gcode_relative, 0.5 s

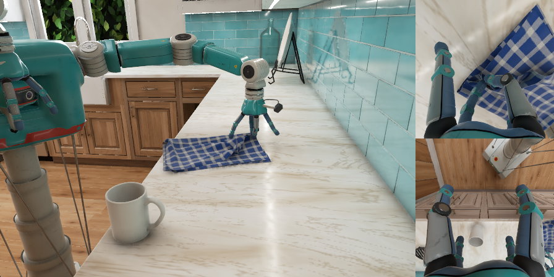R 418 1 233, 0 0 -100, 0 100 0, 126, tips 0 -73 123, 72 0 123, 0 72 123, -72 0 123. L 444 651 41, -1 0 -100, 86 -52 -1, 0, tips 0 8 121, 81 0 120, 0 -4 119, -75 0 122. Camera 1141 -23 401, -77 53 -36, 58 81 -3

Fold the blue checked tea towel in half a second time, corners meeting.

T2 G91 G1 X-6.2 Y1.8 Z-19.2 A0.0 B0.1 C0.9 S0.0
